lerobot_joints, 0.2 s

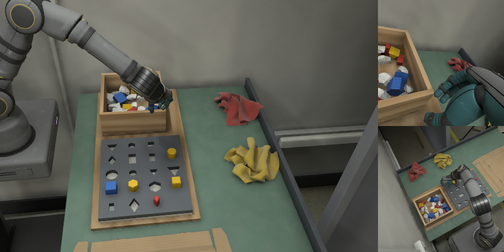R joints -16 27 -31 103 62 57 -80, 500 42 153, -20 20 -96, 80 60 -4, 26, tips 13 20 104, 18 59 105, 3 59 105. Torso joints 505. Base. Camera 421 -851 897, 15 72 -67, 99 -16 5
{"j1.pos": -15.6, "j2.pos": 26.9, "j3.pos": -30.5, "j4.pos": 102.7, "j5.pos": 62.3, "j6.pos": 57.3, "j7.pos": -79.9, "grip.pos": 33, "thumb_x.pos": 12.7, "thumb_y.pos": 19.9, "thumb_z.pos": 104.0, "index_x.pos": 17.7, "index_y.pos": 58.8, "index_z.pos": 105.4, "middle_x.pos": 3.4, "middle_y.pos": 59.0, "middle_z.pos": 105.0, "t1.pos": 504.8, "forward.pos": 0.0, "left.pos": 0.0, "turn_left.pos": 0.0}

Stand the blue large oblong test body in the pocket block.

{"j1.pos": -16.7, "j2.pos": 26.7, "j3.pos": -28.7, "j4.pos": 101.0, "j5.pos": 59.2, "j6.pos": 61.8, "j7.pos": -85.7, "grip.pos": 33, "thumb_x.pos": 12.8, "thumb_y.pos": 19.6, "thumb_z.pos": 104.1, "index_x.pos": 17.7, "index_y.pos": 58.1, "index_z.pos": 104.8, "middle_x.pos": 3.4, "middle_y.pos": 59.2, "middle_z.pos": 105.0, "t1.pos": 504.8, "forward.pos": 0.0, "left.pos": 0.0, "turn_left.pos": 0.0}
